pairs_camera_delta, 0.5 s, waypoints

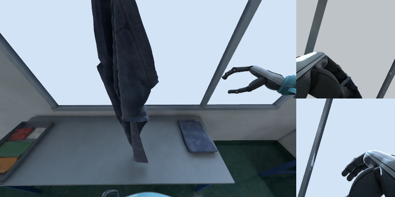R 343 -63 419, -65 29 71, -14 -96 26, 51, tips 15 14 124, 21 80 126, 4 80 126. L -92 -327 207, 89 19 42, 14 76 -63, 0, tips 15 -42 122, 19 -56 125, 4 -56 124. Base. Head 0 40. Camera 1014, 0 -77 -64

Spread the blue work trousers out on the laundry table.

R: position x=+0 y=+0 z=-1 grip=+1 thumb thumb_x=+0 thumb_y=+0 thumb_z=+0 middle middle_x=+0 middle_y=+0 middle_z=+0 | L: position x=+0 y=-1 z=-2 thumb thumb_x=+4 thumb_y=-21 thumb_z=-10 index index_x=+1 index_y=+17 index_z=-7 middle middle_x=+1 middle_y=+7 middle_z=-4 | base forward=+0 left=+0 turn_left=+0.0
